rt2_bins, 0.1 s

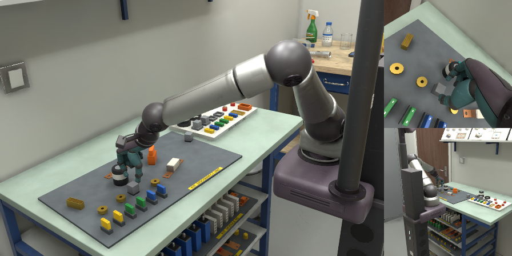R 482 384 68, -1 0 -100, 100 -6 -1, 21, tips 15 21 125, 15 72 126, 7 44 74, -10 40 66, -21 39 60. Base. Camera -256 1037 654, 56 -72 -41, -80 -60 -4

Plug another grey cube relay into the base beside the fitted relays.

0 128 128 123 128 128 128 198 128 128 128 128 128 128 128 128 128 128 128 128 128 128 128 128 128 128
